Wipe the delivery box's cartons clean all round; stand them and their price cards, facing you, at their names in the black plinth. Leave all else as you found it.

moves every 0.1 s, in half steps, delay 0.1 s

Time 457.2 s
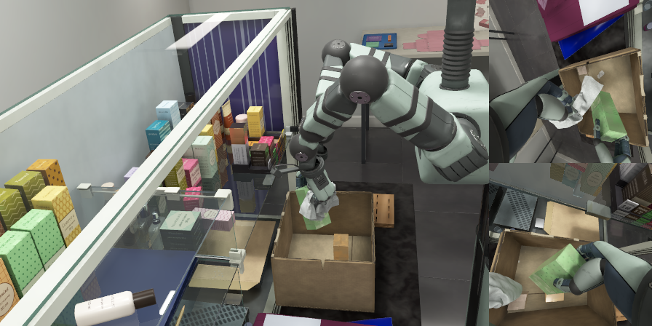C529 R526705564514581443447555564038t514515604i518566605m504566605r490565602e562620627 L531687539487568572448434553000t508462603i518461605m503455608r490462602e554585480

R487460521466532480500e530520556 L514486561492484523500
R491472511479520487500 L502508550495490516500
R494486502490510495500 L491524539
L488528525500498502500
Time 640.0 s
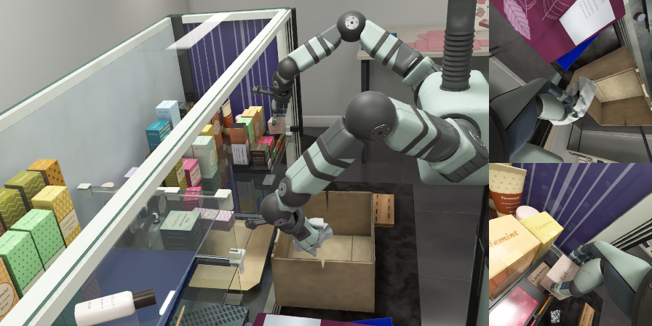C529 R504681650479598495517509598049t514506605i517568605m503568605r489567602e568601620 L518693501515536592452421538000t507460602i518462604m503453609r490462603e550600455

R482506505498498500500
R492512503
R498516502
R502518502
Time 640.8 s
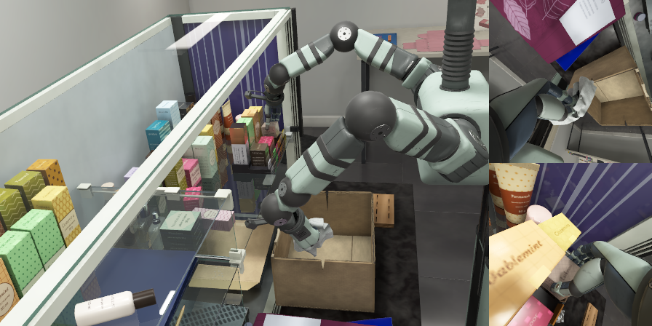C529 R499686651479598493516510598049t514506605i517568605m503568605r489567602e564606619 L518693501515536592452421538000t507460602i518462604m503453609r490462603e550600455

hold
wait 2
R504500500
R504502500
R504506500
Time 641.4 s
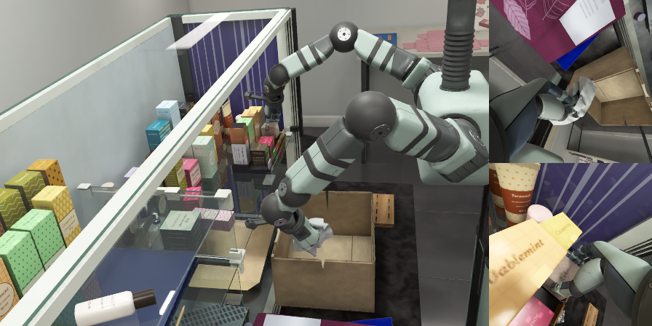C529 R499686651479598493516510598049t514506605i517568605m503568605r489567602e564606619 L518693501515536592452421538000t507460602i518462604m503453609r490462603e550600455

R504508500500502498500
R504508502
R502506502502500500500
R502504504
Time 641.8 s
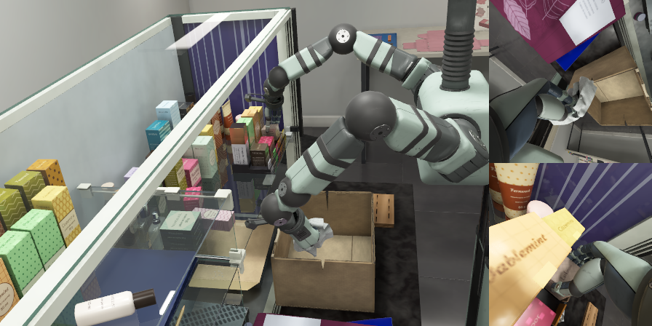C529 R499689651480598494517510598049t514506605i517568605m503568605r489567602e563608619 L518693501515536592452421538000t507460602i518462604m503453609r490462603e550600455

R500502506
R501502508502500502500
R504502502509498507500
R508502495513498511500
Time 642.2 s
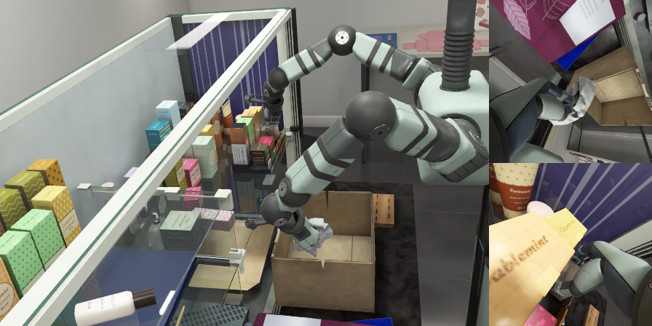C529 R499689652478597497516507598049t514506605i517568605m503568605r489567601e563608619 L518693501515536592452421538000t507460602i518462604m503453609r490462603e550600455

R510504493515500513500
R510506493513500513500
R508506495511500509500
R506508498506500506500
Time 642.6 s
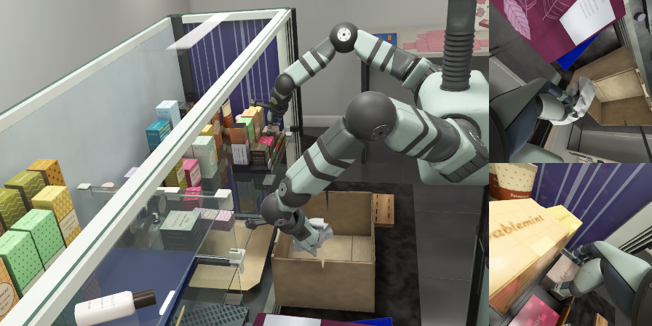C529 R500691651470595506516498599049t514506605i517568605m503568605r489567601e564607619 L518693501515536592452421538000t507460602i518462604m503453609r490462603e550600455

R506510498
R506508498
R504506498
hold
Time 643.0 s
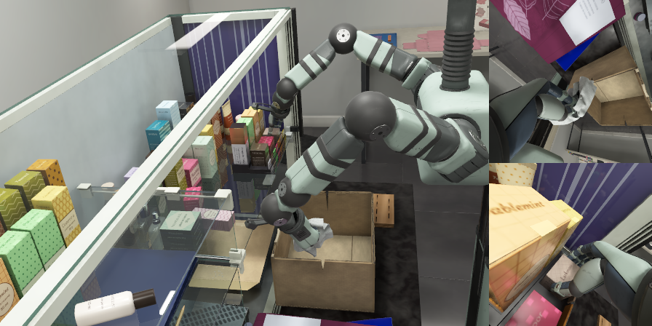C529 R501692651469595507516497599049t514506605i517568605m503568605r489567601e563607619 L518693501515536592452421538000t507460602i518462604m503453609r490462603e550600455

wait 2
Rt500527496i500485498m501492499r501497500
R504502500t500509500i500495500m500497500r500499500
Rt500499500i500501500m500501500r500501500
hold
Ri500501500m500501500r500501500
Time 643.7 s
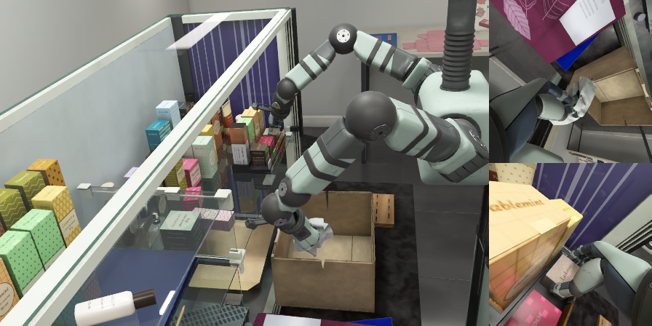C529 R501693651469595507515497599053t514504605i517570606m503570605r489569601e563607619 L518693501515536592452421538000t507460602i518462604m503453609r490462603e550600455

R502500500t499500500r500501500
Rt500498500i500502500m500503500r500503500
Rt499495500i500506500m500507500r500507500
Rt499494500i500510500m500509500r500509500
Rt499497500i500506500m500506500
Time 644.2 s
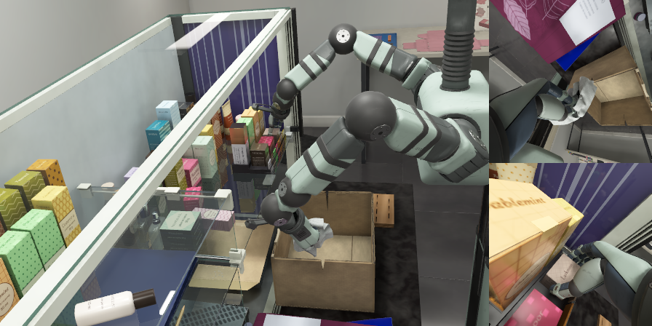C529 R501693650469595507515497599061t514501605i517575606m503574606r489574602e563607619 L518693501515536592452421538000t507460602i518462604m503453609r490462603e550600455

Rt499500500i500501500 L502498502500500502500
R504492500t500502500 L498496506500506506500
R508486499t500502500r500500501 L495492514501512514500
R516480499 L488488525500522526500
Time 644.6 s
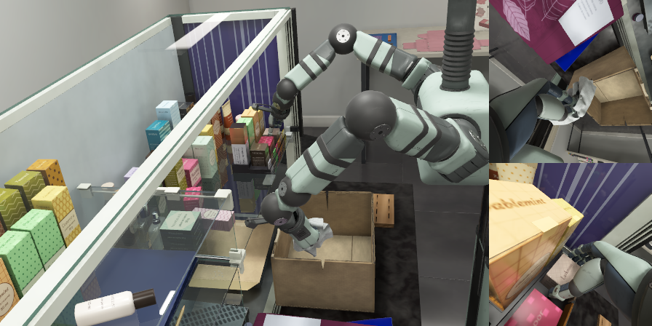C529 R501692650469595507515497599066t513500605i517578606m503579606r489579602e564606619 L517692502516536592456419539000t507460602i518462604m503453609r490462603e550599457

R528476496 L483482535501530536500
R548476493 L477478544501538544500
R567480487 L473474548500544552500
R583486482 L474474552500548554500
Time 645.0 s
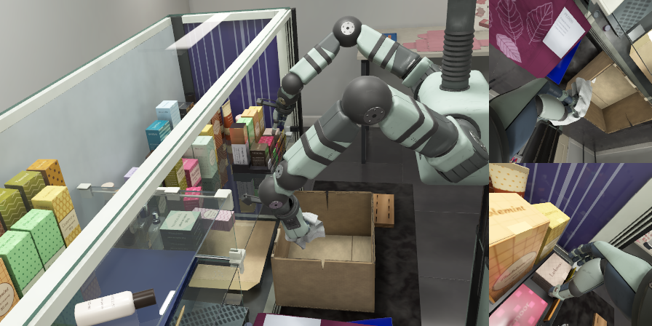C529 R508687649469595507515497599065t513500605i517578606m503579606r489578602e570599622 L513689510528542587492411545000t507460602i518462604m503453609r490462603e551593467

R593492481500500498500 L476474550498548554500
R591496479500492496500 L479474548496550552500
R585500480499482492500e540480527 L481474547492550549500
R575504479501468486500e540484527 L483474545490550549500
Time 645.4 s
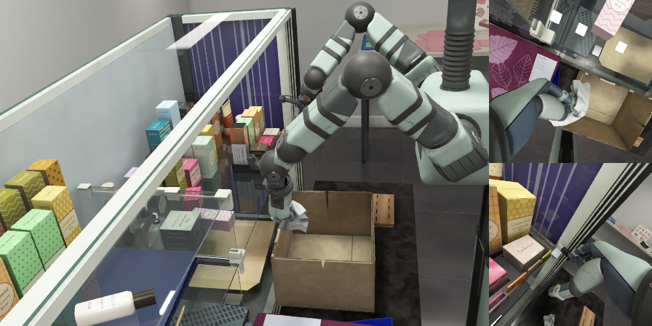C529 R528686644470595506511497599065t513500605i517578606m503579606r489578602e581592627 L508684521539557573544419539000t507460602i518462604m503453609r490462603e554586481

R565508479503456480500e538488525 L485474545488550549500
R555512478504444476500e540494529 L487476545487552547500
R547512479504436474500e543500537 L489476543485552547500
R531512484504440476500e539506539 L491474541483550547500
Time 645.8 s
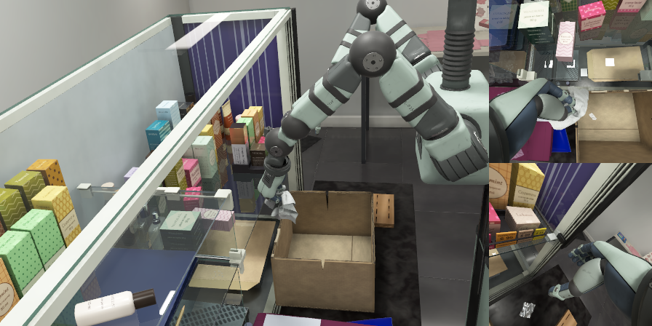C529 R541688639485599500473496596065t513500605i517578606m503579606r489578602e590590634 L504679530539577551582446519000t507459602i518462604m503453609r490462603e560581495

R513512491505450480500 L493474541479550546500
R506508496503464484500 L493476541477550544500
R504504498501476490500 L493476541477550544500e533494546
L493476539475548544500e524494522
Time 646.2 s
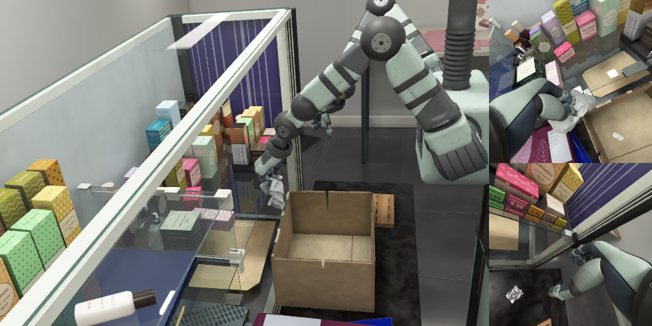C529 R545690638499600500442500582065t513500605i517578606m503579606r489578602e596592640 L502675539523594525597479489000t507459602i518462604m503453609r490462603e569579507

L491478537477544542500e508496503
R502498496500500500500 L477484540482538533500e490506507
L461492545486528525500e473520512
L442500552491516515500e455534515
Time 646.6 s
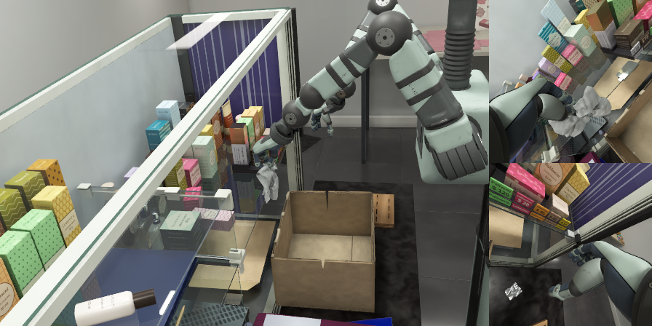C529 R545691638500600500439500580065t513500605i517578606m503579606r489578603e596592640 L497671548499600506592503460000t507459602i518462604m503453609r490462603e568580509

L428504557497508508500e446548526
L420508560e442558536
L420510558e436568531
L428516551e437574521
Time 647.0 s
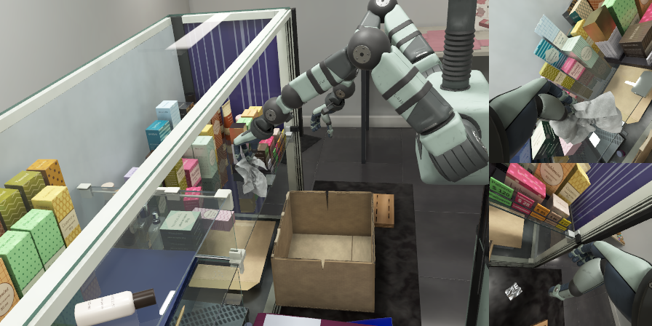C529 R545691638500600500440500580065t513500605i517578606m503579606r489578602e596592640 L480672561494600503589506455000t507459602i518462604m503453609r490462603e555591515

L433526541
L446536530
L459544519
L471552510
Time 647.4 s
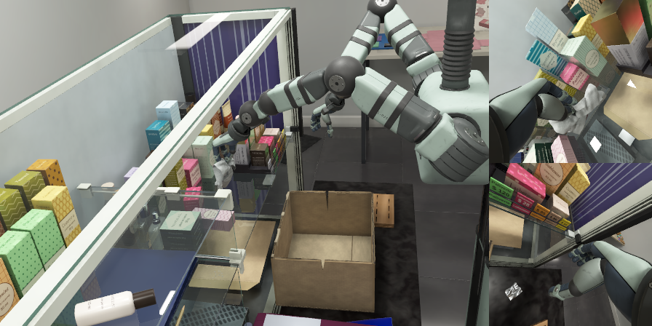C529 R545691638500600500440500580065t513500605i517578606m503579606r489578603e596592640 L466680571495600503589506455000t507459602i518462604m503453609r490462603e546608520

L482556503
L492554499
L498548498
L502540498
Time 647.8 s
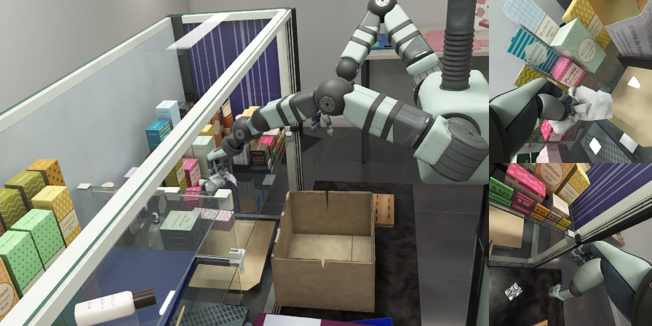C529 R545691638500600500440500580065t513500605i517578606m503579606r489578603e597592640 L462692572494600503589507455000t507459602i518462604m503453609r490462603e542618521

L506532498
L506522496
L506514496
hold
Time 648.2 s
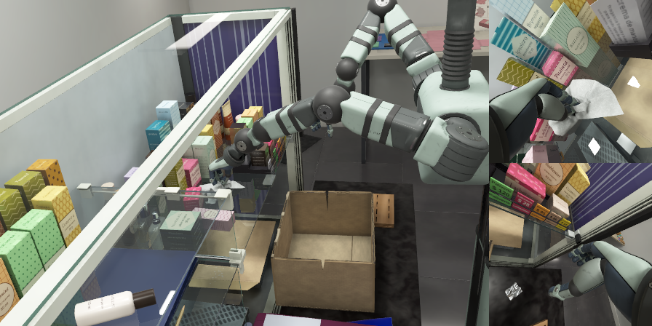C529 R545691638500600500440500580065t513500605i517578606m503579606r489578603e597592640 L462699572494600503589507455000t507459602i518462604m503453609r490462603e541621522

hold
hold
hold
L502498496
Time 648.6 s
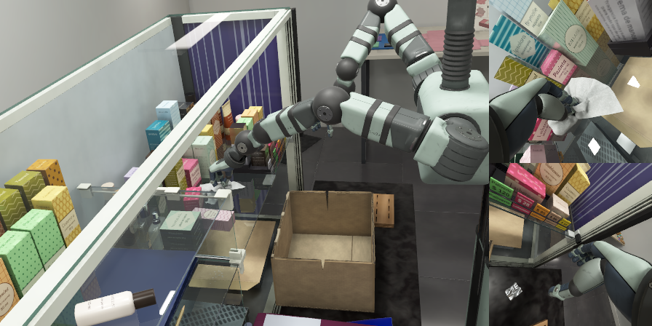C529 R545691638500600500440500580065t513500605i517578606m503579606r489578603e597592640 L463699572494600503589507455000t507459602i518462604m503453609r490462603e541621522

R502496496 L502498494
R502496494 L504498494
hold
hold
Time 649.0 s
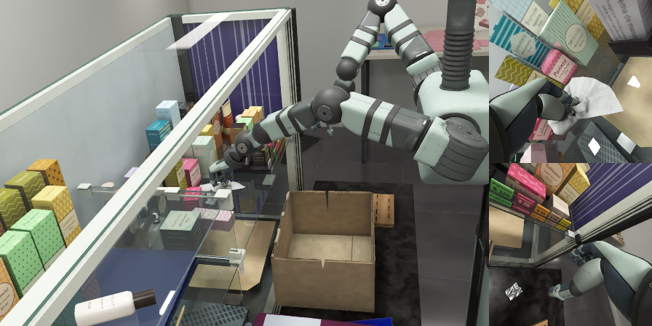C529 R545690638500600500440500580065t513500605i517578606m503579606r489578603e596592640 L463699571494600504589507455000t507459602i518462604m503453609r490462603e541620522

hold
hold
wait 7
Lt508484492i499509496m501513493r499496501
Lt506506501i500489502m500493499r498481502
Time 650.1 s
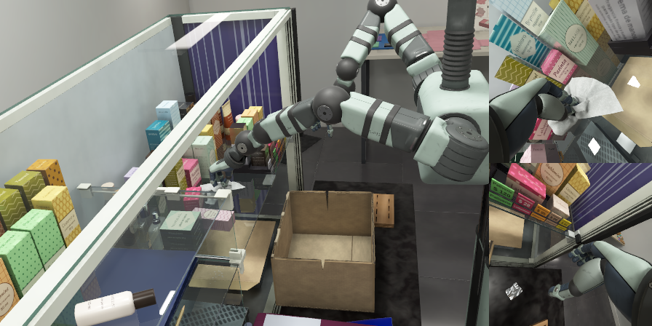C529 R545690638500600500440500580065t513500605i517578606m503579606r489578603e596592640 L463699572494600503589507455000t506459602i517462604m503453609r490462603e541620522

Lt506530504i501469503m501477497r498469501
Lt507537503i501463502m501475498r499469499
Lt506535501i501470499m502478497r501483498
Lt502517499m501489498r502490498
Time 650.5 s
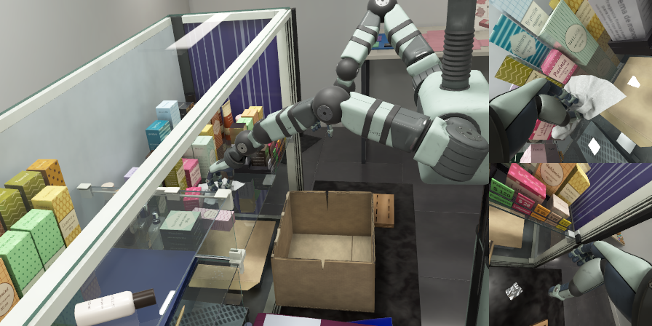C529 R545690638500600500440500580065t513500605i517578606m503579606r489578603e596592640 L463699572494600503589507455042t512487606i517435609m502431607r487431604e541620522

Lt500506499i500491497r502495499
Lt499500500i500497499
L502494496i500500499
L502490496
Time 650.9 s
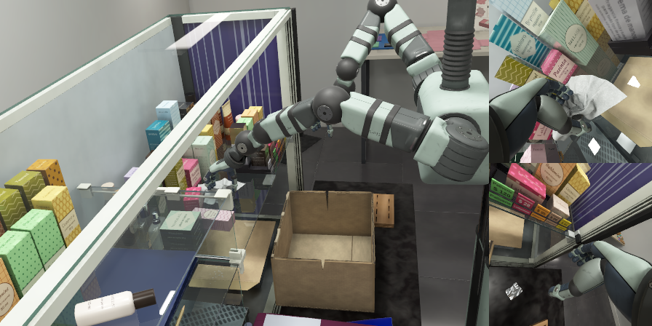C529 R545690638500600500440500580065t513500605i517578606m503579606r489578603e596592640 L463699572494600503589507455061t512498605i517423606m503424605r490424602e541620522

L504482498
L504474498
L502468498498500500500
L502462498
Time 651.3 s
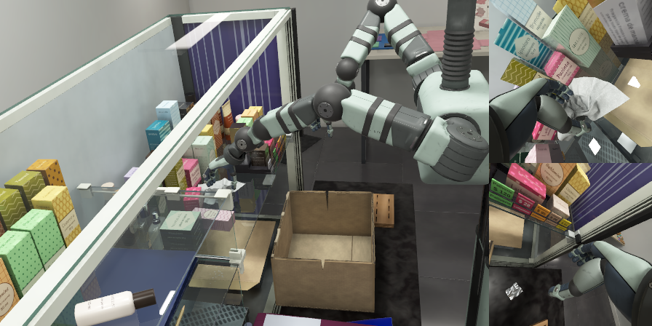C529 R545690638500600500440500580065t513500605i517578606m503579606r489578602e596592640 L463695571494600503589507455060t512497605i518425605m503424605r490424602e542617521

L504458498
L504458496
L511462489
L521466482
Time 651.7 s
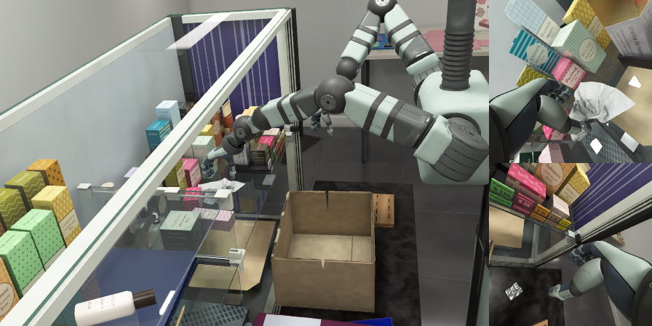C529 R545691638500600500440500580065t513500605i517578606m503579606r489578603e596592640 L463686571494600502589507455060t512497605i518425605m503424605r490424602e544611520

L534474471
L551482458
L564488449500502500500
L574494442
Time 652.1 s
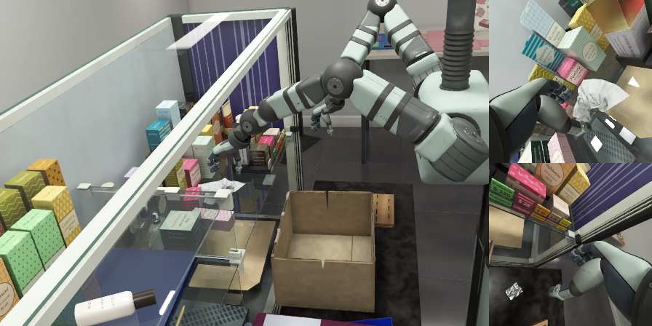C529 R545691638500600500440500580065t513500605i517578606m503579606r489578603e596592640 L471681564494600503589507455060t512497605i518425605m503424605r490424602e550598515

L578496438
L580498438
L580498440
L578498440
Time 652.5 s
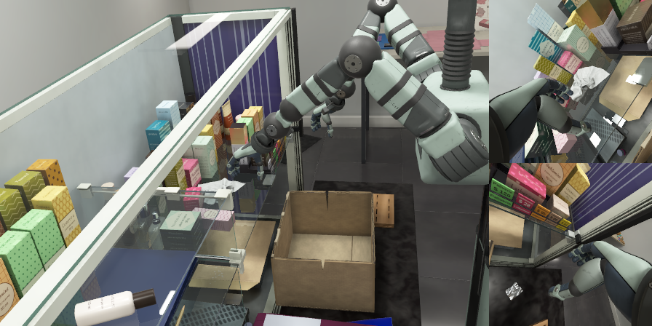C529 R545690638500600500440500580065t513500605i517578606m503579606r489578602e596592640 L488680551493600503589507454060t512497605i518425605m503424605r490424602e559585507

L578498438
L578498438
L572498443
L563498451
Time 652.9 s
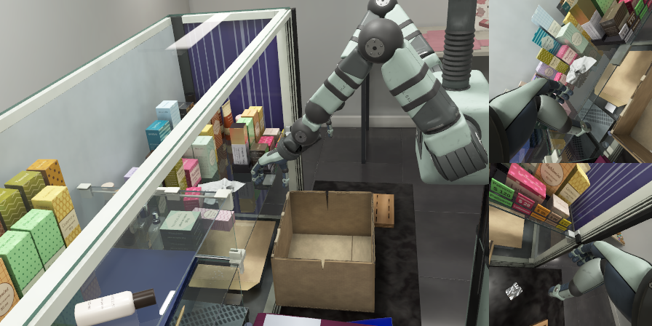C529 R545690638500600500440500580065t513500605i517578606m503579606r489578602e596592640 L505680538493600503589507454060t512497605i518425605m503424605r490424602e567577499

L549498462
L532498476
L517500487
L508500493
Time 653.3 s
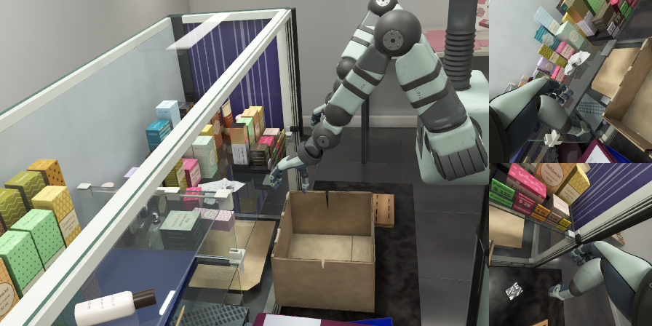C529 R545690637500600500440500580065t513500605i517578606m503579606r489578602e596592640 L514680531494600503589507454060t512497605i518425605m503424605r490424602e572575495

hold
hold
hold
hold
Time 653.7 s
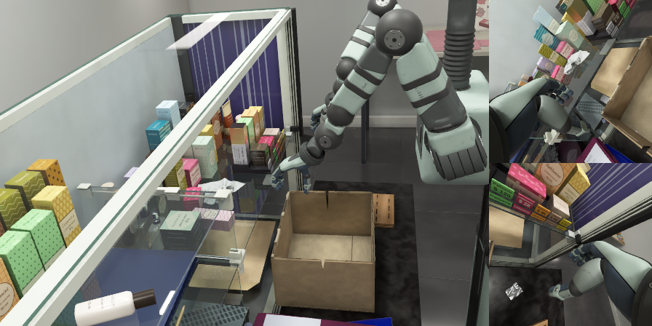C529 R545691638500600500440500580065t513500605i517578606m503579606r489578603e596592640 L515680531494600503589507454060t512497605i518425605m503424605r490424602e572575495

hold
hold
hold
hold
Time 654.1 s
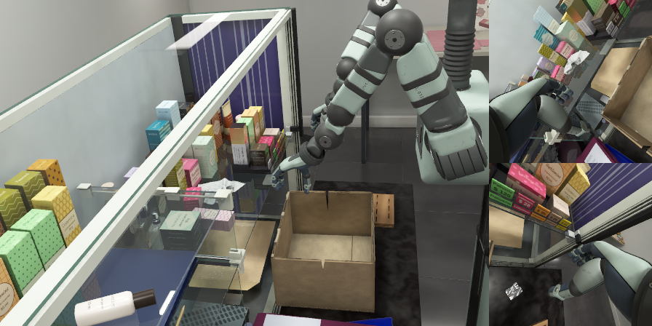C529 R545690638500600500440500580065t513500605i517578606m503579606r489578603e596592640 L515680531494600502589507454060t512497605i518425605m503424605r490424602e572575495

hold
hold
hold
hold
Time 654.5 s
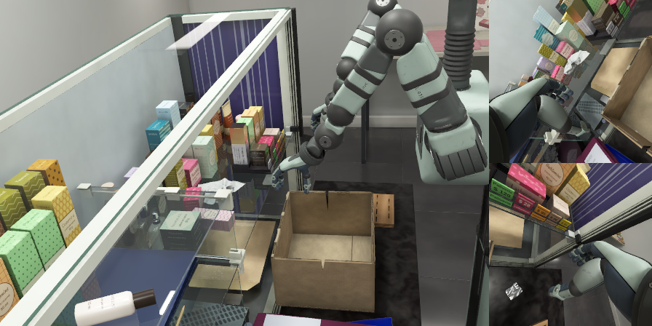C529 R545690638500600500440500580065t513500605i517578606m503579606r489578602e596592640 L515680531494600502589507454060t512497605i518425605m503424605r490424602e572575495

done
